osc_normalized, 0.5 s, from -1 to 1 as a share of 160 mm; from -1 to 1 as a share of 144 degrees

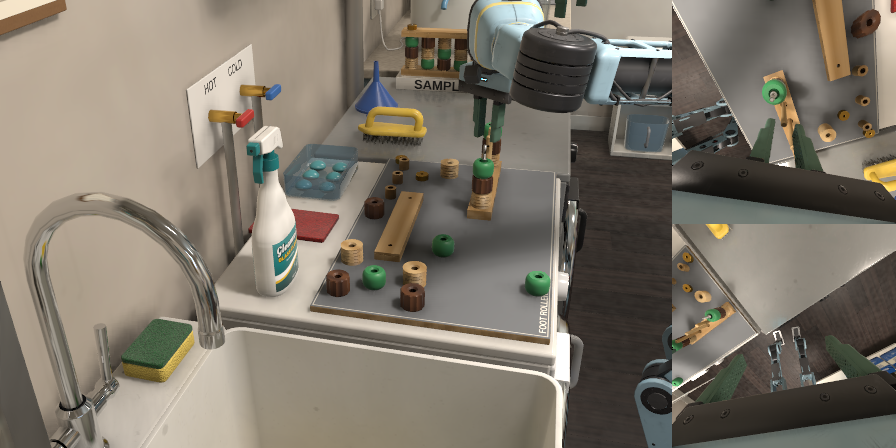R 428 -56 1173, 0 0 -100, 0 -100 0, 110. L 438 285 1009, 1 0 -100, 98 -20 1, 26. Base. Camera -92 1441 1509, 53 -69 -48, -80 -59 -3

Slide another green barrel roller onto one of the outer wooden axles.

[0.000, 0.000, 0.000, 0.000, 0.000, 0.000, -1.00, -0.065, 0.479, 0.023, -0.001, 0.002, -0.012, 0.09, 0.000, 0.000, 0.000]
